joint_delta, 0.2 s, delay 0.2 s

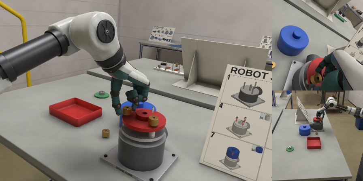R joints 23 62 89 53 -74 13, 496 -581 152, 0 0 -100, 97 -25 0, 18, tips 15 24 125, 16 70 125, 6 43 74, -10 40 66, -21 39 60. Torso joints 335. Base. Camera 79 -900 387, 77 54 -33, 60 -80 8

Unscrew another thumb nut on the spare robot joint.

R499501500502502500494t500506500i500497501m500500500r500500500l500501499 B500500500
